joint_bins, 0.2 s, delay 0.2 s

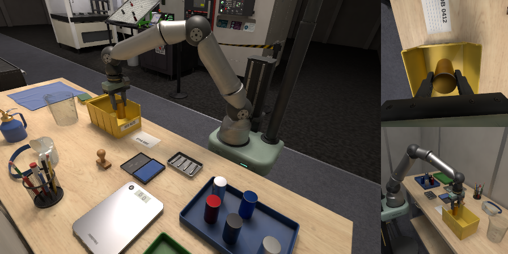R joints 45 29 -15 87 8 66 28, 357 -454 133, 0 0 -100, 100 2 0, 42. Torso joints 505. Camera 834 303 578, -68 -49 -55, -61 79 5

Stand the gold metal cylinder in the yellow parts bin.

128 133 129 133 130 119 127 63 128
